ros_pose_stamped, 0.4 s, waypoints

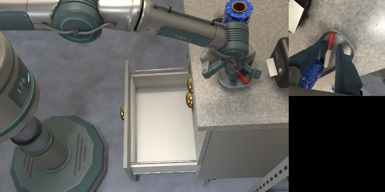R 852 10 891, 21 18 -96, -85 -46 -27, 26. Camera 618 -502 1721, -6 48 -87, 100 -2 -8
pose: {position: {x: 0.8522, y: 0.0103, z: 0.8908}, orientation: {x: -0.852, y: 0.505, z: -0.047, w: 0.131}}
gripper: {position: 0.0257}

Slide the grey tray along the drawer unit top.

pose: {position: {x: 0.8494, y: 0.0112, z: 0.9226}, orientation: {x: -0.851, y: 0.509, z: -0.047, w: 0.126}}
